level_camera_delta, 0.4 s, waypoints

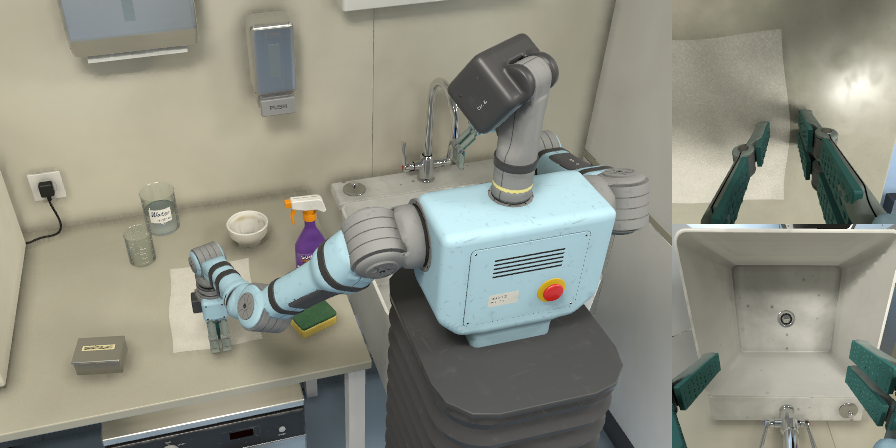R 335 951 1508, 0 100 0, -97 0 -24, 120. L -285 1203 1180, 0 100 0, 20 0 -98, 30. Camera 2077, -1 60 80, 100 2 0

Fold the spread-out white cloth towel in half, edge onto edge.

R500500500 L500502501500500501494
